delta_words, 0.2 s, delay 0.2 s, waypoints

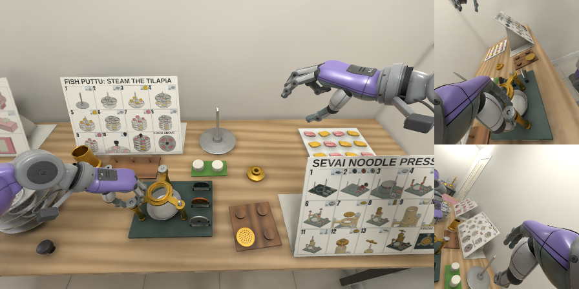R 182 259 351, -38 87 32, -66 -50 56, 60, tips 15 10 124, 24 85 125, 7 85 125, -10 40 66. L -234 495 238, -1 100 0, -91 -1 -41, 20, tips 16 -27 124, 24 -64 126, 7 -61 126, -10 -43 56. Base. Head 0 48. Camera 621, 0 74 67, 100 0 0

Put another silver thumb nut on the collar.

R left 1 close 1i500500500r500500499 L left 1 down 1 near 2 tipnear 1 cw 46 close 15t499487497i498512496m499509496r500501501 B499500500 E500496
